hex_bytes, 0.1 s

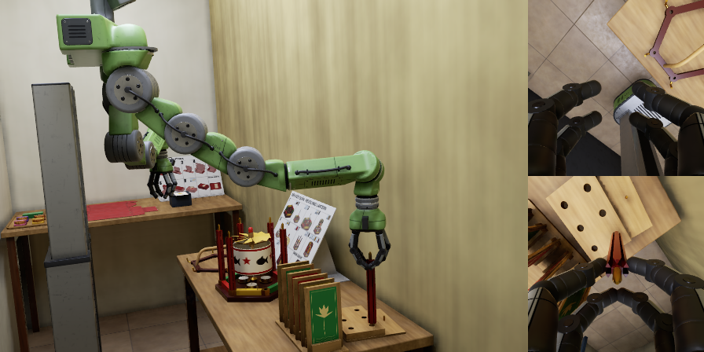R 253 437 1344, 0 100 0, 95 0 -32, 17, tips 18 -15 146, 18 18 146, -18 6 145, -18 -4 146. L -432 354 2120, 0 100 -1, 89 0 -46, 30, tips 18 23 147, 18 -23 147, -18 -23 147, -18 23 147. Base. Camera 642, -1 14 99, 100 6 0

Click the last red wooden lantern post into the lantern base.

804802791800800800FAF8007CD80D80084081A8008408268007B3826800800800800800800C2F800800800800800800800800800800800800800800800
